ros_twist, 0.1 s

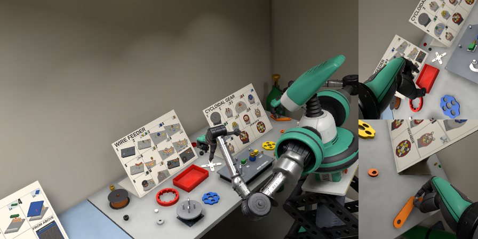R 432 -447 28, -1 0 -100, 79 61 -1, 0, tips 15 36 124, 16 56 126, 6 44 69, -10 40 61, -21 40 55. L 454 305 206, 17 5 -98, -76 64 -10, 33, tips 15 -14 124, 15 -79 126, 7 -44 74, -10 -41 66, -21 -39 59. Base. Camera -353 1464 1169, 56 -68 -48, -81 -58 -12

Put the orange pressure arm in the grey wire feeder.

right_twist: {linear: {x: -0.016, y: 0.019, z: 0.128}, angular: {x: 0.00, y: 0.00, z: 0.00}}
right_gripper: {position: 0.000}
right_thumb: {thumb_x: 0.000, thumb_y: 0.000, thumb_z: 0.000}
right_index: {index_x: 0.000, index_y: 0.000, index_z: 0.000}
right_middle: {middle_x: 0.000, middle_y: 0.000, middle_z: 0.000}
right_ring: {ring_x: 0.000, ring_y: 0.000, ring_z: 0.000}
right_little: {little_x: 0.000, little_y: 0.000, little_z: 0.000}
left_twist: {linear: {x: 0.000, y: 0.000, z: 0.000}, angular: {x: 0.00, y: 0.00, z: 0.00}}
left_gripper: {position: 0.033}
left_thumb: {thumb_x: 0.000, thumb_y: 0.000, thumb_z: 0.000}
left_index: {index_x: 0.000, index_y: 0.000, index_z: 0.000}
left_middle: {middle_x: 0.000, middle_y: 0.000, middle_z: 0.000}
left_ring: {ring_x: 0.000, ring_y: 0.000, ring_z: 0.000}
left_little: {little_x: 0.000, little_y: 0.000, little_z: 0.000}
cmd_vel: {linear: {x: 0.000, y: 0.000}, angular: {z: 0.00}}
